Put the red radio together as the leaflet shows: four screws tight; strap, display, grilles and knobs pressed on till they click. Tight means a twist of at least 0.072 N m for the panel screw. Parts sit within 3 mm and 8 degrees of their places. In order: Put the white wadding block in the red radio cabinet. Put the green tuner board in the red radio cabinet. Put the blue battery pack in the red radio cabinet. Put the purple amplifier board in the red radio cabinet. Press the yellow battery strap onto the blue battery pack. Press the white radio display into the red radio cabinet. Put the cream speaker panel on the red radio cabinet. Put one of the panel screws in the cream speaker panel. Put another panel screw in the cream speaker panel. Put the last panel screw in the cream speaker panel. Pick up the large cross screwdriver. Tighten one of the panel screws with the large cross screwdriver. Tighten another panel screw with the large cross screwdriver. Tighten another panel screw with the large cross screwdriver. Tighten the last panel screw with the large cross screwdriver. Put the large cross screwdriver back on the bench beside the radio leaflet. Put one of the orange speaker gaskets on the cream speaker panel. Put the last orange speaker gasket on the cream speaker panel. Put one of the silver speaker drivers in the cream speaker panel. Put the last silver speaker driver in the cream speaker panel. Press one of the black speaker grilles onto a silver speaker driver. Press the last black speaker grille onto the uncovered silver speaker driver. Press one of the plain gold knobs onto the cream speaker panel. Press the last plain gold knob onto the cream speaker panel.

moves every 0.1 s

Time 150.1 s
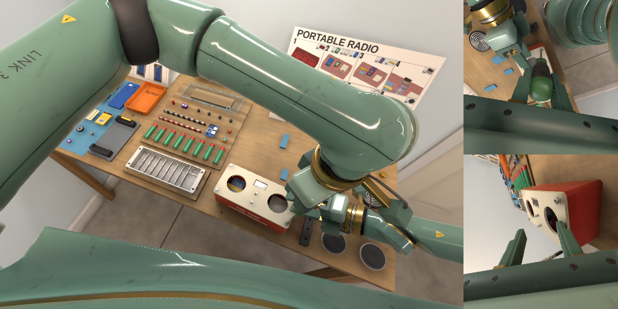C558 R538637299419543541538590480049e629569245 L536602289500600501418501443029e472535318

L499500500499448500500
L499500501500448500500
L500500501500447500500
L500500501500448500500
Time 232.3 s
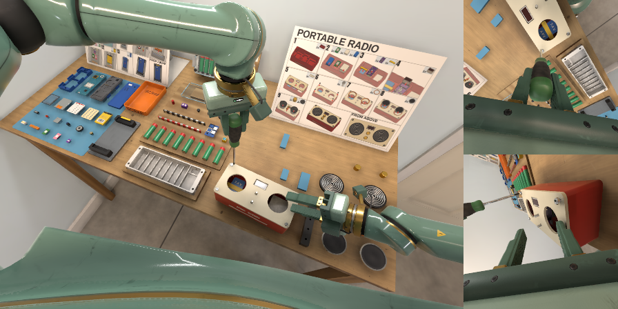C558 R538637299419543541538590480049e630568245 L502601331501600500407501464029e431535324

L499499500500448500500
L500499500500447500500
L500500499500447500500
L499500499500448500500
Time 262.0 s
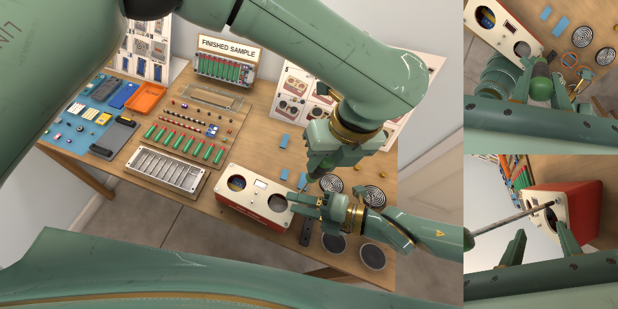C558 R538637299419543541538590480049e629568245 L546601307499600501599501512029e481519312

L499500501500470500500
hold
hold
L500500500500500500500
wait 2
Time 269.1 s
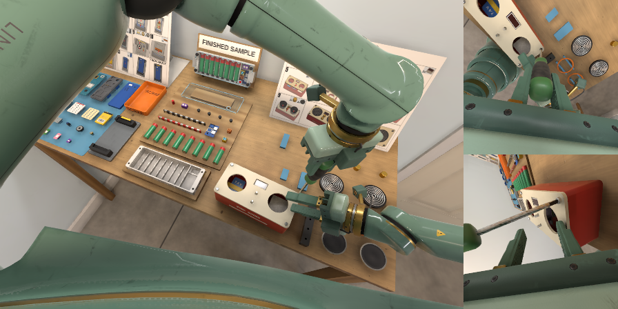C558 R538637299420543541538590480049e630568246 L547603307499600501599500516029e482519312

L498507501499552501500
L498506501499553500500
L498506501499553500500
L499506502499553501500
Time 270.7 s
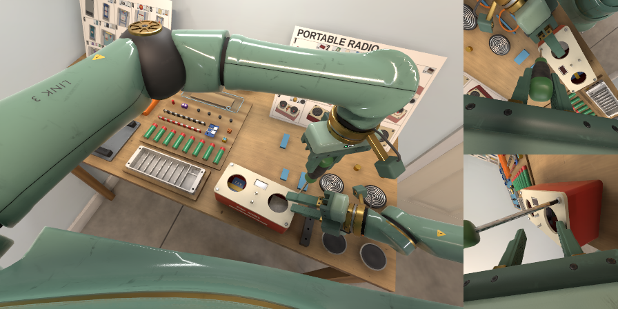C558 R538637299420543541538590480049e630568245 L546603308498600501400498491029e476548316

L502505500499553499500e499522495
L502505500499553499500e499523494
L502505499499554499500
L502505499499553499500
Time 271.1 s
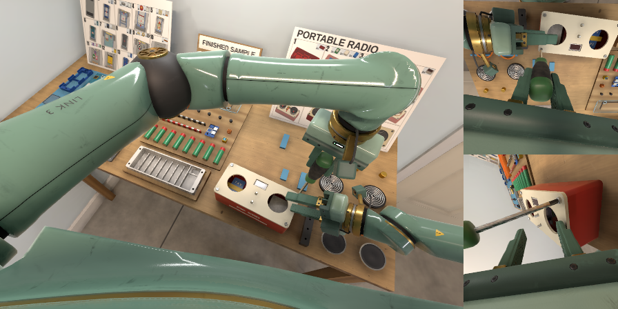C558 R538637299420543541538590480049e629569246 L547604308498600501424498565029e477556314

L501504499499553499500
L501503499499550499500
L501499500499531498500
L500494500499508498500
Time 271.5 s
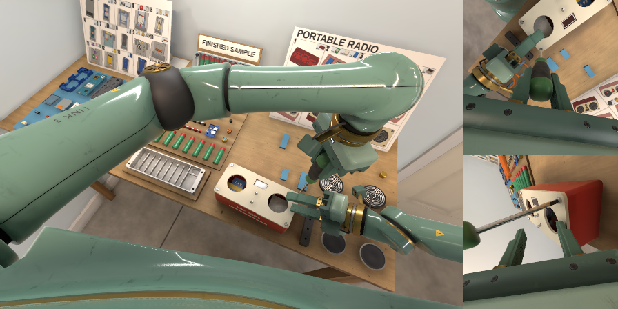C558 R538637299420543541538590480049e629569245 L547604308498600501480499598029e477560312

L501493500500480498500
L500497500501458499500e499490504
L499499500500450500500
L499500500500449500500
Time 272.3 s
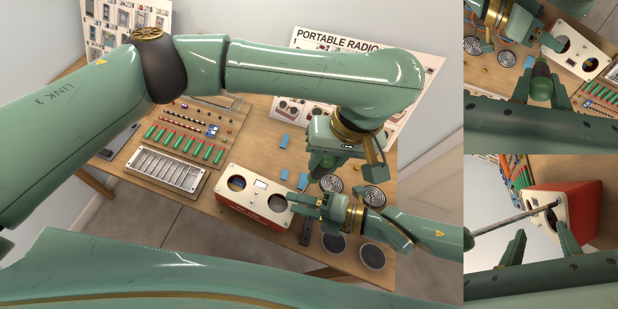C558 R538637299419543541538590480049e629569245 L547602307499600501400499505029e476548316

L499500500500448500500
L499500500500448500500
L499500500500447500500
L499500500500447500500
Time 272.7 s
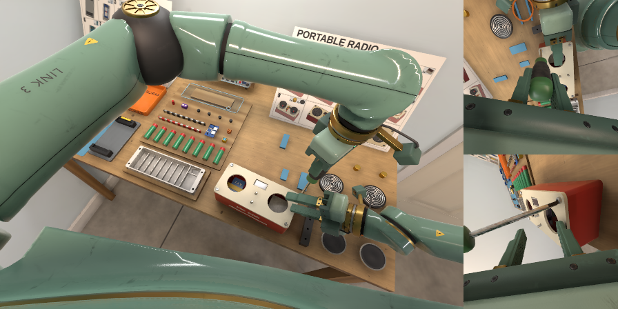C558 R538637299419543541538590480049e629569245 L547602307499600501427500432029e476541316

L500499500500448500500
L500499499500448500500
L499500500500448500500
L499500500500448500500
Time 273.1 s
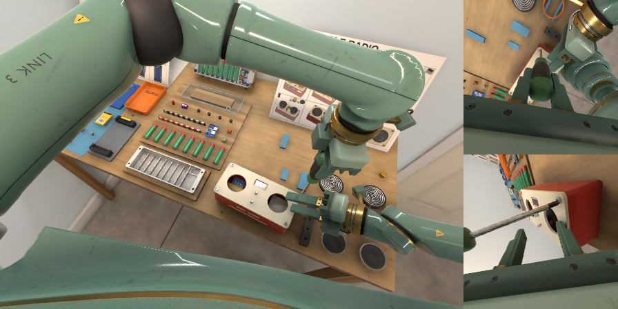C558 R538637299419543541538590480049e629569245 L547602307499600501498500400029e477533316

L499499500501447499500
L499499500501447499500
L499500500500448500500
L499500500500448500500
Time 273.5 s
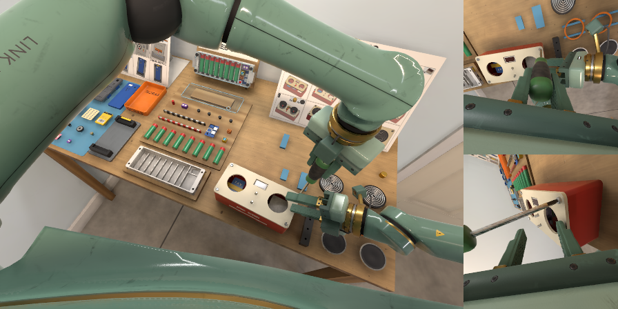C558 R538637299419543541538590480049e629569245 L546602307499600501571501430029e479525314

L499500500501448500500
L499499500501447500500e503487495
L500499500500448499500e501494498
L499500501500452499500
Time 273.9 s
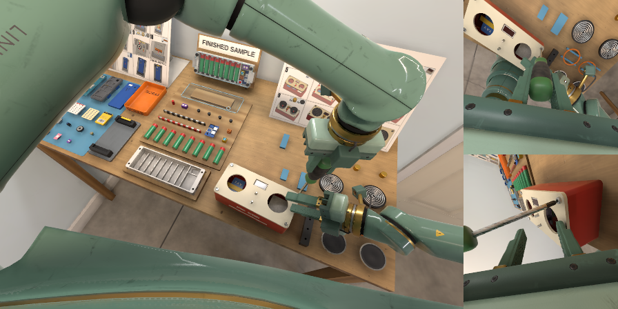C558 R538637299419543541538590480049e629569245 L546602307499600501600501502029e481520312

L499500501500470500500
L500499500500490500500
hold
hold
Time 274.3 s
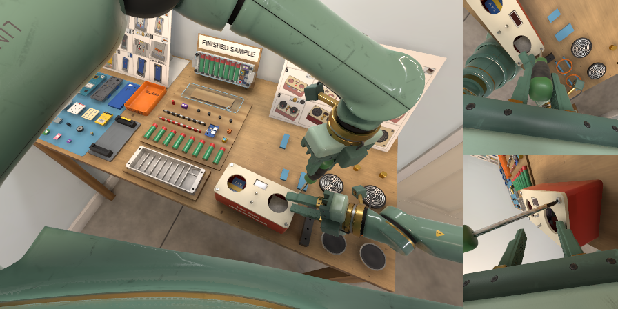C558 R538637299419543541538590480049e629569245 L546602307499600500596501529029e481518311

L500501500500500500500
L500503500
L500506500
L499508500
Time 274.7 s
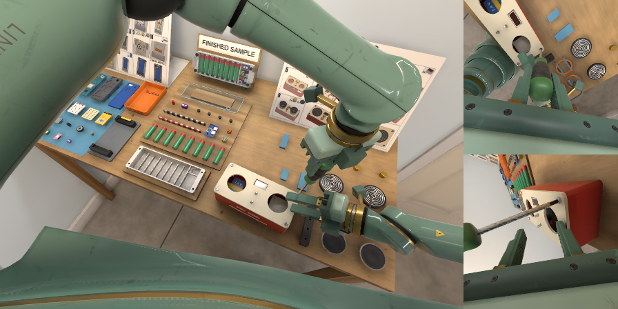C558 R538637299420543541538590480049e629569245 L547603307500600501596500529029e482519311

L499507502
L498507503500503501500
L498507503500522501500
L499507502501542501500
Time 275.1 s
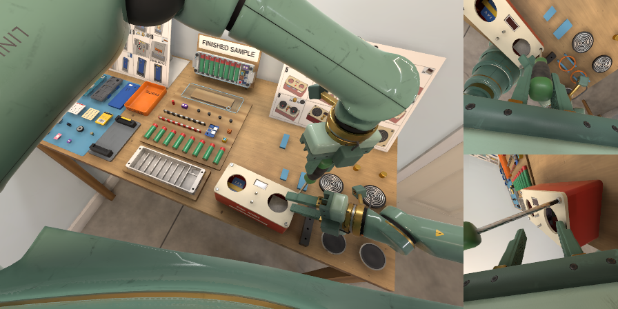C558 R538637299420543541538590480049e629569246 L546603308499600500600501507029e481520312

L499507502501550500500
L499507502500551500500
L500507502500552500500
L500506501500552500500
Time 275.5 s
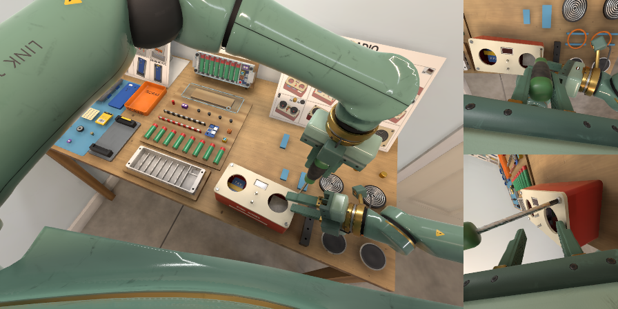C558 R538637299420543541538590480049e630569245 L546603308499600500576501435029e479528315

L501506501500552500500
L501506501500552499500
L501506501500551499500
L501506501499552499500
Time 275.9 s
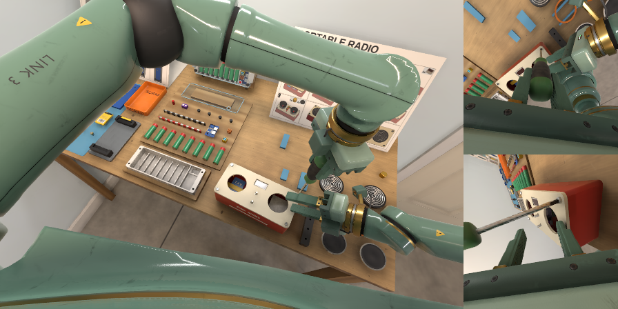C558 R538637299420543541538590480049e630568245 L546604308498600501508501400029e477535316

L501506501499552499500
L501506501499552499500
L501506500499552499500
L501506500499551499500
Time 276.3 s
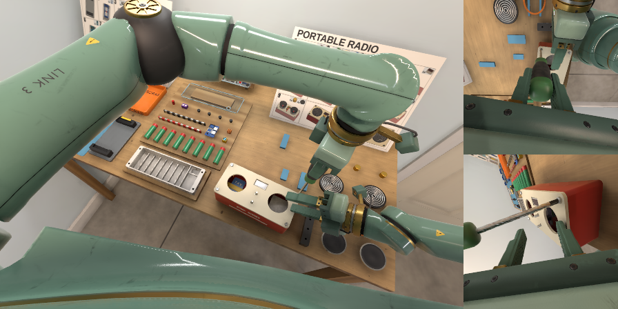C558 R538637299420543541538590480049e630568245 L546604308498600501436500423029e477542316

L501506500499552499500
L501505500498552499500
L501505500498552499500
L501505499499551499500
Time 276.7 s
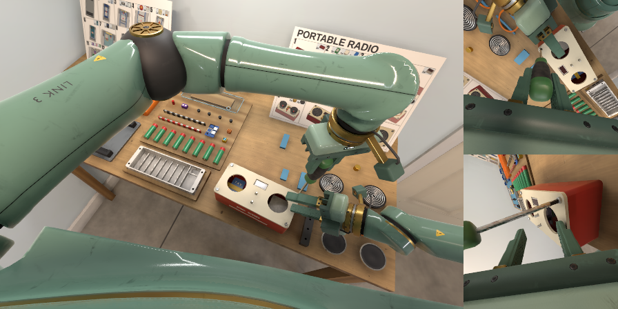C558 R538637299420543541538590480049e630568245 L546604308498600501400498491029e476548316

L501505499499552499500
L501505500498552499500e498523496
L500505500498551500500e498523495
L500505499499552499500
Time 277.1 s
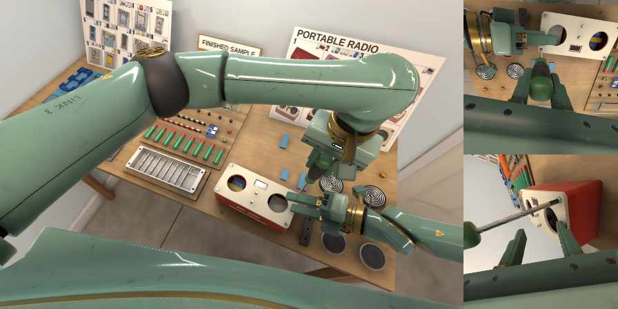C558 R538637299420543541538590480049e629569245 L546604308498600501423498563029e476555314

L500505499499552499500
L500505500499550500500
L500505500499539500500
L500505500499525500500
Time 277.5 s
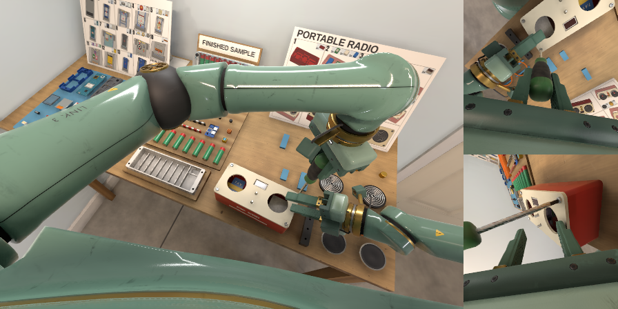C558 R538637299420543541538590480049e629569245 L546604308499600501475499597029e476560313

L500505500500513500500
hold
hold
R505491497 L500505501499497499500
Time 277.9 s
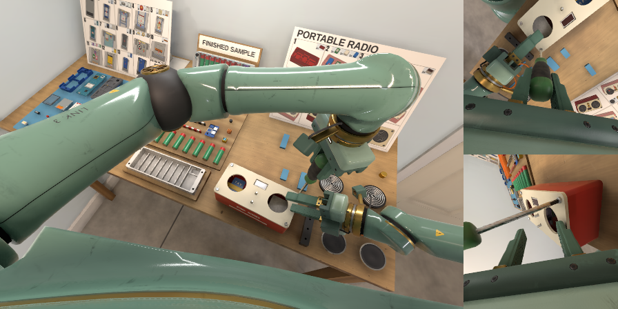C558 R538637299420543541538590479050e630569245 L546604308499600501481499598029e476560313

R511479494 L500503501499493499500
R521469489e516464489 L500497500500494499500
R528467485499501501500e517456485 L500491499500494500500
R524471489496504506500e512466483 L500490499500478500500
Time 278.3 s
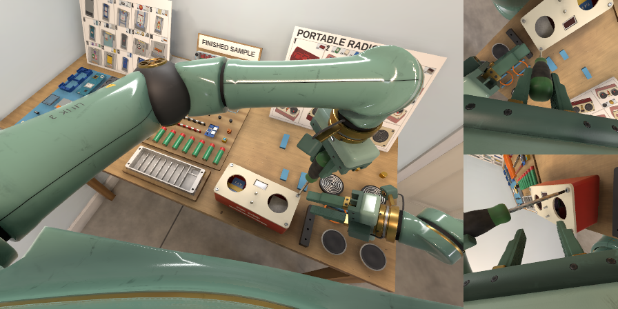C558 R548624294420543542536590477050e635555240 L546602307499600500468499595029e476558313

R516477496493506511500 L499496499501459499500
R510483501491508513500 L499499500501450499500
R506488504491509513500 L499500501500449500500e499488503
R504490504491508513500 L499500501500449500500
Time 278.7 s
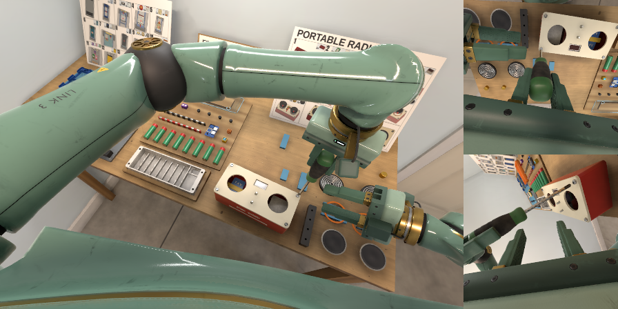C558 R552617294418534547515591462050e637549235 L546602308499600501412499547029e475552315

R503491505491508513500 L500500500500449500500
R502492506491509513500 L500499499500448500500
R502492506492509513500 L499499499500448500500
R502492506492509513500 L499500500500449499500
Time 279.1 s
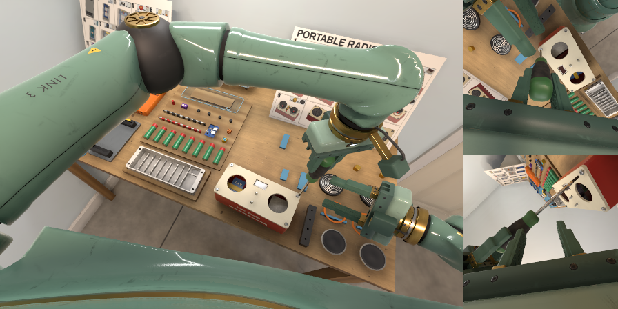C558 R553614297419524554492586449050e637550234 L546602308499600501404499471029e475545316

R501493506491509513500 L499500500500449499500
R501493506491509513500 L499500500500448500500
R501493506491509513500 L500499500500448500500
R502493505491509513500 L500499500501449500500
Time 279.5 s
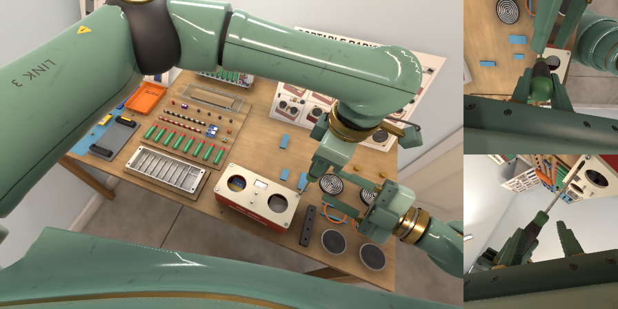C558 R554611300424517562468574441050e637552233 L546602308499600501454500411029e476538316

R502493506492509513500 L499499500501451500500
R502493506492509512500 L500498506500465500500
R501494506491509513500 L501496513499479500500
R502494506491509513500 L501495518499484500500
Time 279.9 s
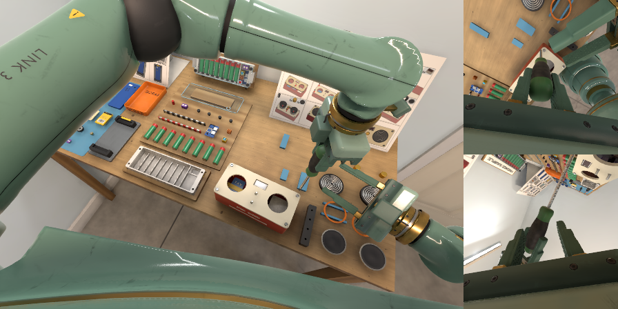C558 R555608303430511571446557438050e637553232 L546601312499600500500500400029e477533316

R502493506491509513500 L502495521500483500500
R502494506491509513500 L502495521500482499500
R502494506491509513500 L502494521500482499500
R502494506491509512500 L502494522500482500500
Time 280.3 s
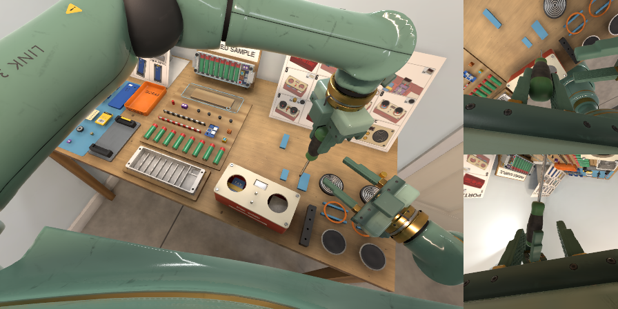C558 R556605306439509578428536440050e637555232 L548598321500600499527499404029e477531316

R502494506492509512500 L502495521500483500500
R502494506492509513500 L502496518500485500500
R501495508491509513500 L501496514500488500500
R499495511491509513500 L501497508500493500500
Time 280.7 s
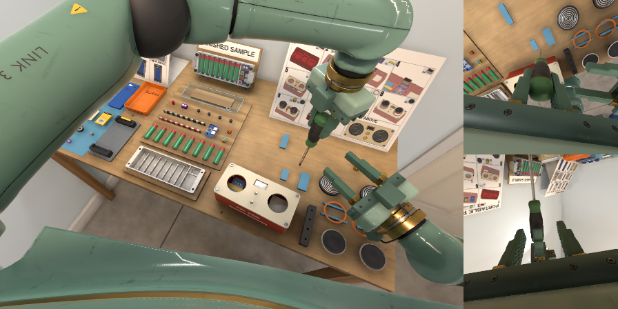C558 R557603309448509585416513448050e636556233 L548597329500600498547499412029e479531315

R497495514492508512500
R492497521494506508500
R487499528497503504500
R486501528499501502500
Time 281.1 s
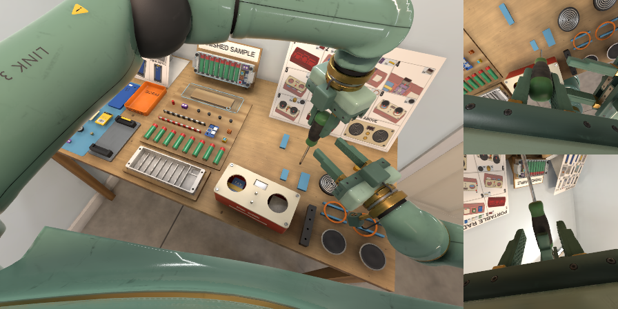C558 R553602320454510588412500453050e634561240 L548597329500600498547499412029e479531315

R487501524
R489501521e492506522
R491501517
R494501510 L499499500
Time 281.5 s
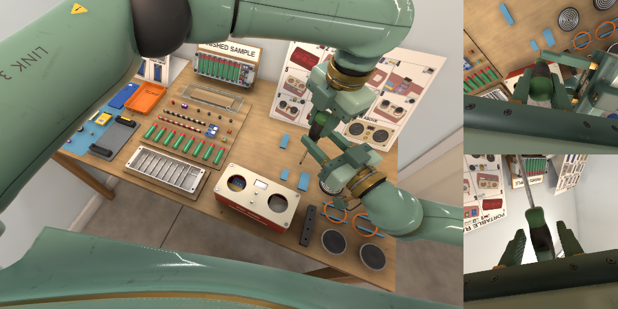C558 R548603328454509588411499453050e630564249 L548596328500600498547498412029e479531314

R498500503
hold
hold
hold
R500500500500500500460
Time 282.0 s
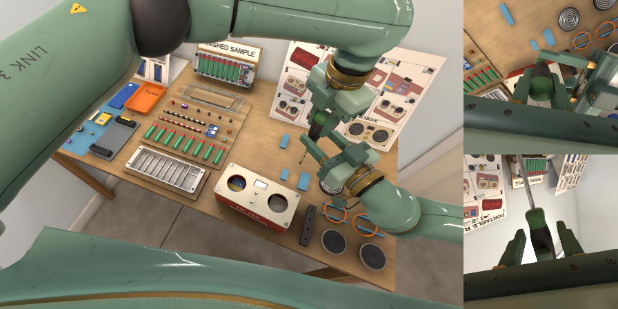C558 R548603329454510588411499454050e630564250 L548596329500600498547499412029e479531315

R500499500500500500460
R499499499500500500460
R499499499500500500490
R499500499500500500490
R499500500500500500490
hold
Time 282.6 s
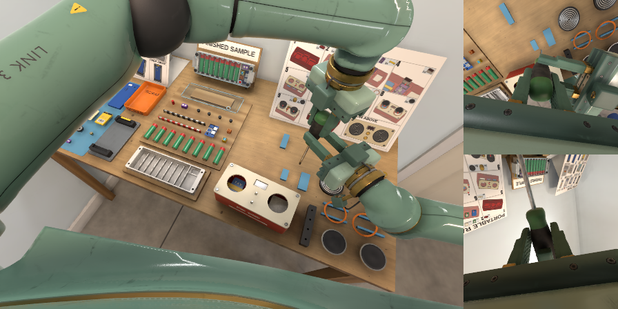C558 R548603329454510588411499454031e630564250 L548596329500600498547499412029e479531315

R499499499
hold
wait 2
L500500500501499500522
hold
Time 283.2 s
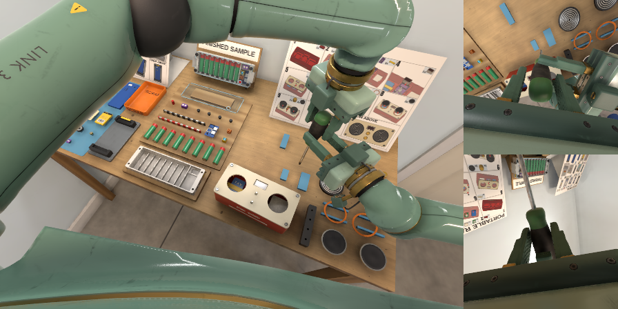C558 R548603329454510588411499454031e630564250 L548596329499600499548499412051e479531315

hold
hold
L500492499
L500480500
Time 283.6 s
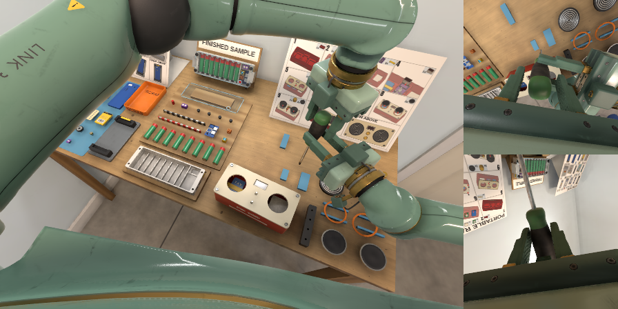C558 R548603329454510588411499454031e630564250 L548594328500600499548499412051e479530314

L500470500
L499464500
R503502501499502501500 L491471502
R509505503496506504500 L477489505
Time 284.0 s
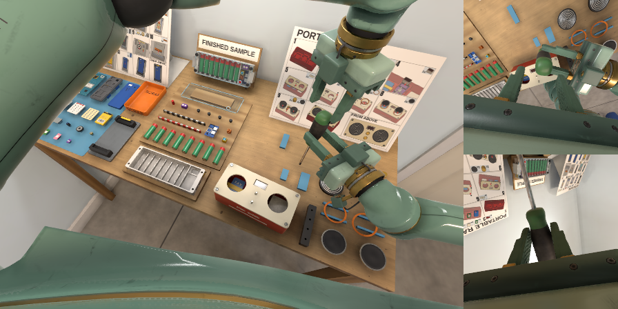C558 R549604329456510589410497456031e629565250 L545581329500600499548499412051e476522315

R513508505493510506500 L464505508
R516510506491512507500 L457516511
R518510506490513508500 L454522511
R519511506491514509500 L454523510
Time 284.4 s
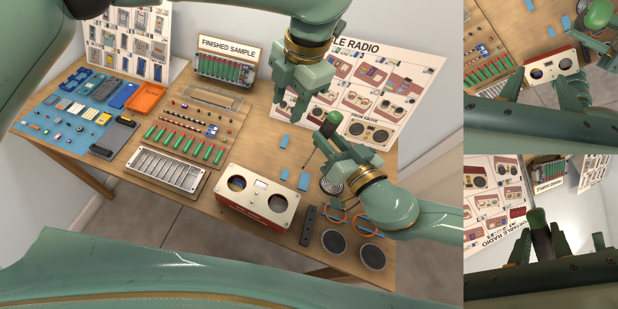C558 R557608332471519594405482474031e629566248 L527589334500600499548499412051e459524321

R519511505491514508500 L454523510
R518511505490513508500 L454523511
R518511505490513508500 L454523511500500500500
R518511505491514508500 L454523511
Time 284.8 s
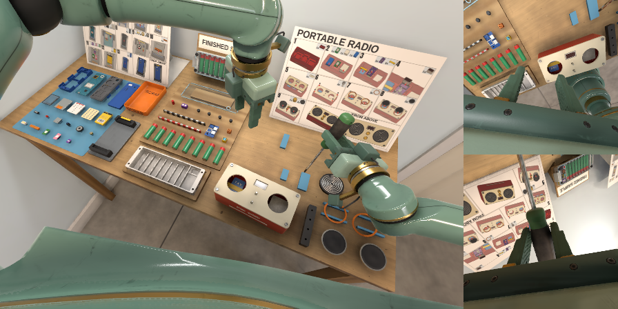C558 R565613334487530595405468498031e629568248 L507599339500600499548499412051e440529324

R518511505491514508500 L455523511
R519512505491513509500 L455522511501500501500
R518512504490513509500e499498505 L454522511
R517511503490513508500 L455523510
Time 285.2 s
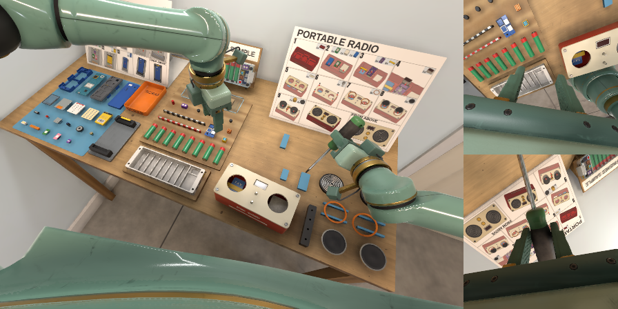C558 R573619336502542591412457522031e628568249 L486609344500600500548501412051e423536322

R517511504490513508500 L455523511500500500500
R518511504491513508500 L454523511
R518511504491514508500 L454522511
R517512503490514508500 L455522511501500500500
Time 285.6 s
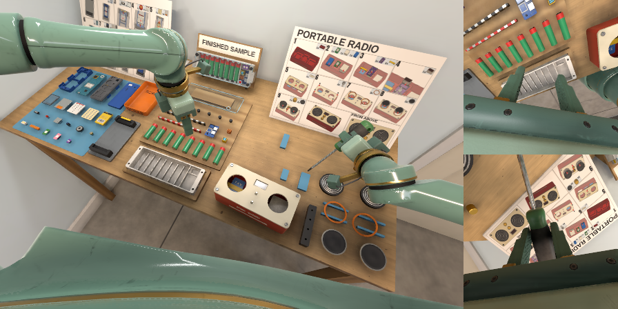C558 R581624338514556582425451546031e627569251 L466620349500600500547500412051e408542316

R517511503490513509500 L462522509
R517511503491513509500 L473522506
R517511503491513508500 L485516504
R517511503490513508500 L494507502
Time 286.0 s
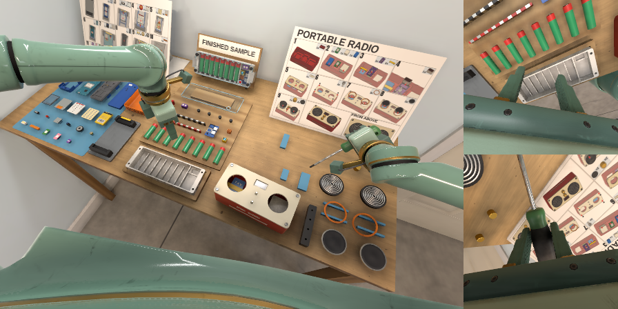C558 R589630340521569569443451566031e626568254 L456628352500600501548501412051e401547312

R517511503490513509500 L499501500
R516511503491513509500
R515511502490513508500
R515511502490513508500
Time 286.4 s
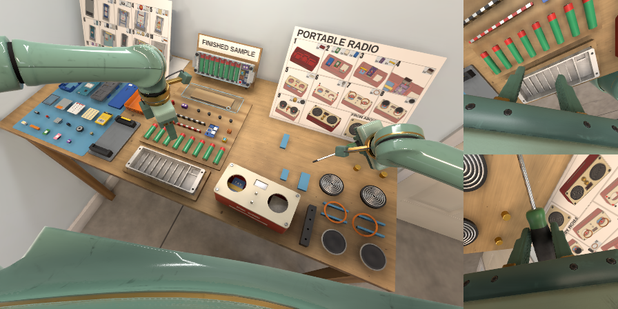C558 R596635341524581553464456582031e625568257 L456628352500600501548501412051e401548312

R516510503491513508500
R516510502491513509500
R515510502490513509500
R515510502490513508500
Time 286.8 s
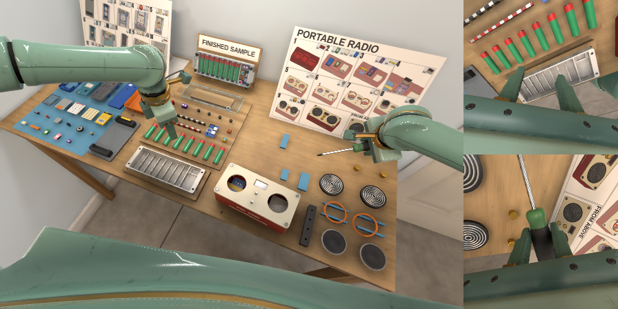C558 R603640342522591536488466593031e623567261 L456628352500600501548501412051e401548312

R514510502491513508500
R515510502491513508500
R515510502491513509500
R514510503491513509500
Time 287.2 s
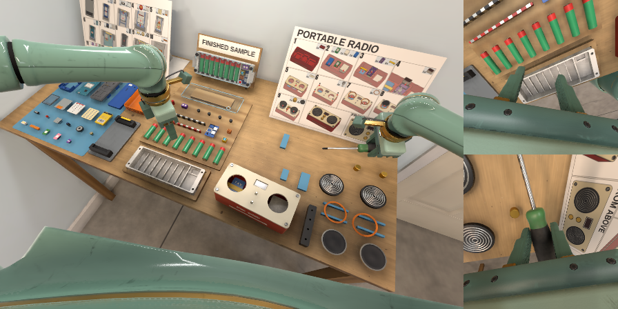C558 R609645343515597519511479597031e620568266 L456628352500600501548501412051e401548312

R514510503490513508500
R514509502490513508500
R514510502491513508500
R514511503491513508500
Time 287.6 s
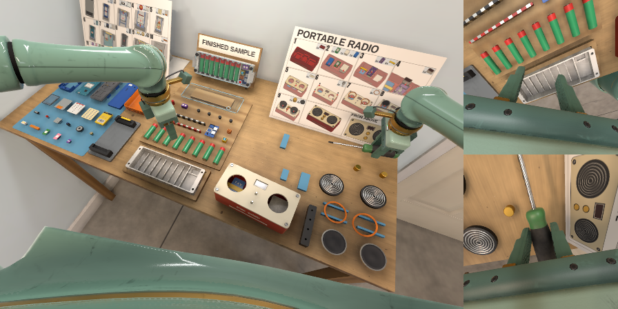C558 R616649344504600502532496595031e613569274 L456628352500600501548501412051e401548312

R510514502493510506500
R504519500
R501520499
R501519499
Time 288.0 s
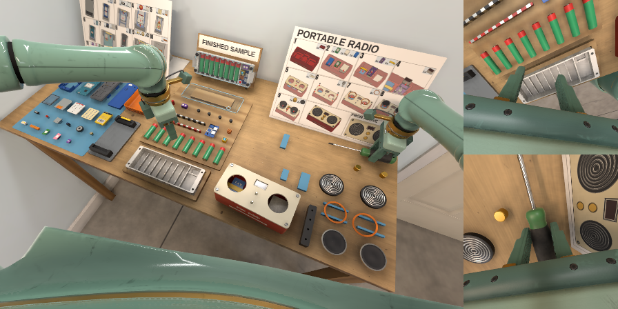C558 R617657345500600498538502593031e602572281 L456628352500600501548501412051e401548312

R501513499
R500505500
hold
R500500500
hold
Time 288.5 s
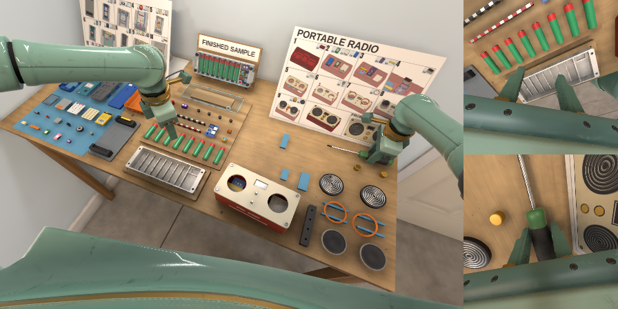C558 R618660345501600498538501593031e598573283 L456628352500600501548501412051e401548312

hold
R500500500500500500515
hold
hold
